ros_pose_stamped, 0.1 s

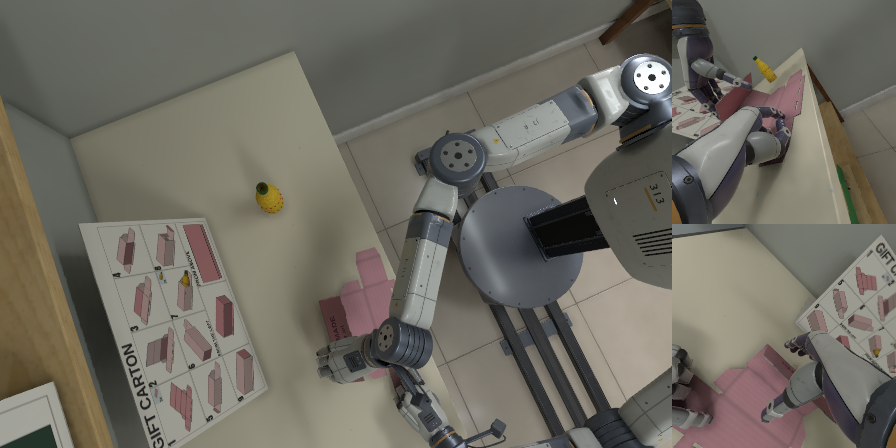R 712 27 88, -7 -1 -100, 100 7 -7, 96, tips 15 -12 123, 21 106 124, 5 106 125, -13 107 121, -28 102 104. L 616 134 -15, 8 -37 -93, -19 91 -38, 0, tips 33 -78 95, 29 -110 121, 5 -40 64, -10 -37 59, -22 -37 55. Camera 692 -109 989, -6 -15 -99, -92 40 0
right_pose: {position: {x: 0.7125, y: 0.0271, z: 0.0875}, orientation: {x: -0.682, y: -0.731, z: 0.027, w: 0.024}}
right_gripper: {position: 0.0960}
right_thumb: {thumb_x: 0.0147, thumb_y: -0.0119, thumb_z: 0.1231}
right_index: {index_x: 0.0210, index_y: 0.1058, index_z: 0.1241}
right_middle: {middle_x: 0.0045, middle_y: 0.1064, middle_z: 0.1254}
right_ring: {ring_x: -0.0128, ring_y: 0.1068, ring_z: 0.1213}
right_little: {little_x: -0.0279, little_y: 0.1018, little_z: 0.1037}
left_pose: {position: {x: 0.6163, y: 0.1345, z: -0.0150}, orientation: {x: -0.101, y: 0.976, z: -0.192, w: 0.019}}
left_gripper: {position: 0.0000}
left_thumb: {thumb_x: 0.0329, thumb_y: -0.0781, thumb_z: 0.0949}
left_index: {index_x: 0.0288, index_y: -0.1102, index_z: 0.1212}
left_middle: {middle_x: 0.0053, middle_y: -0.0404, middle_z: 0.0638}
left_ring: {ring_x: -0.0096, ring_y: -0.0375, ring_z: 0.0587}
left_little: {little_x: -0.0218, little_y: -0.0374, little_z: 0.0547}

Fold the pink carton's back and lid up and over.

right_pose: {position: {x: 0.7160, y: 0.0268, z: 0.0848}, orientation: {x: -0.680, y: -0.732, z: 0.039, w: 0.032}}
right_thumb: {thumb_x: 0.0148, thumb_y: -0.0119, thumb_z: 0.1235}
right_index: {index_x: 0.0210, index_y: 0.1057, index_z: 0.1241}
right_middle: {middle_x: 0.0046, middle_y: 0.1066, middle_z: 0.1254}
right_ring: {ring_x: -0.0128, ring_y: 0.1069, ring_z: 0.1213}
right_little: {little_x: -0.0286, little_y: 0.1045, little_z: 0.1020}
left_pose: {position: {x: 0.6165, y: 0.1361, z: -0.0229}, orientation: {x: -0.103, y: 0.978, z: -0.181, w: 0.018}}
left_thumb: {thumb_x: 0.0328, thumb_y: -0.0778, thumb_z: 0.0954}
left_index: {index_x: 0.0266, index_y: -0.0963, index_z: 0.1251}
left_middle: {middle_x: 0.0052, middle_y: -0.0404, middle_z: 0.0637}
left_ring: {ring_x: -0.0095, ring_y: -0.0375, ring_z: 0.0588}
left_little: {little_x: -0.0214, little_y: -0.0373, little_z: 0.0552}
